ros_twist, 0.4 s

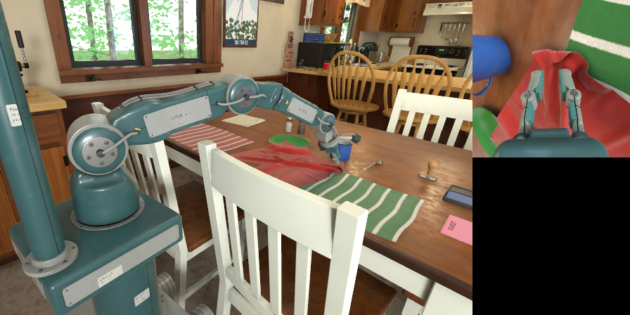R -263 -763 819, -20 -55 -81, -33 82 -47, 18. Base. Camera -585 248 1232, 58 -71 -39, -77 -64 3

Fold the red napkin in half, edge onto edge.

twist: {linear: {x: 0.012, y: 0.020, z: 0.065}, angular: {x: 0.04, y: 0.06, z: 0.10}}
gripper: {position: 0.025}
cmd_vel: {linear: {x: 0.000, y: 0.000}, angular: {z: 0.000}}
